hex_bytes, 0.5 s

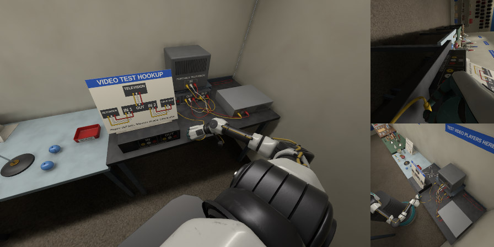R 38 638 503, -36 71 60, -86 0 -52, 1, tips 15 36 124, 16 58 126, 7 44 65, -10 42 58, -22 41 53. Base. Head -38 45. Camera 669, 1 73 69, 100 -1 0

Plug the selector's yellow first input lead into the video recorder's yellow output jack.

86D98371C8DF8128BEFFD800800800800800800800800800800800800800800800800800800800800
